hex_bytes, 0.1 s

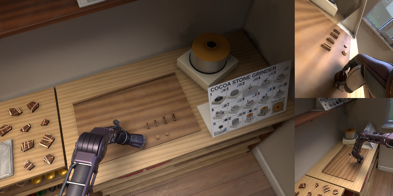R -125 1127 350, 0 100 0, 100 0 5, 17, tips 13 19 104, 13 59 105, 5 37 63, -9 34 56, -18 33 50. Base. Camera 1156, -6 88 47, 100 7 0

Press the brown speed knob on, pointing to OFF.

800800800800800800FD98007EA7F48008117F5800800800800800800800800800800800800
